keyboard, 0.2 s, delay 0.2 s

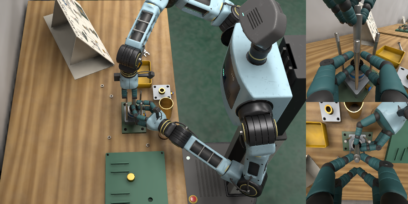R -31 1261 843, 0 100 0, 9 0 -100, 9, tips 18 -12 130, 19 13 131, -19 5 130, -19 -5 130. L 2 1349 832, -74 17 65, 66 0 75, 13, tips 18 15 131, 19 -15 131, -19 -15 131, -19 16 131. Base. Camera 1447, 4 84 54, 100 -5 0

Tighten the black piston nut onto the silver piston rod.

R> d4 s6 q25 x9 L> f1
